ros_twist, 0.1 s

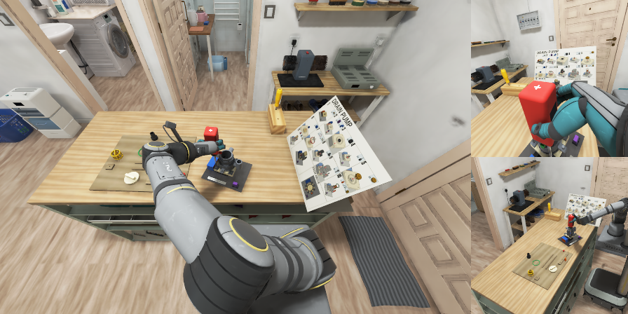R 408 239 238, 78 -6 -62, -8 -100 -1, 36, tips 15 13 105, 20 62 105, 5 62 105. Base. Head 0 53. Camera 12 159 676, 60 0 -80, 0 -100 0

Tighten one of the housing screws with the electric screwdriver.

twist: {linear: {x: 0.000, y: 0.000, z: 0.000}, angular: {x: 0.00, y: 0.00, z: 0.00}}
gripper: {position: 0.021}
thumb: {thumb_x: 0.000, thumb_y: 0.000, thumb_z: 0.000}
index: {index_x: 0.000, index_y: 0.000, index_z: 0.000}
middle: {middle_x: 0.000, middle_y: 0.000, middle_z: 0.000}
cmd_vel: {linear: {x: 0.000, y: 0.000}, angular: {z: 0.00}}
head: {pan: 0.00, tilt: 0.00}
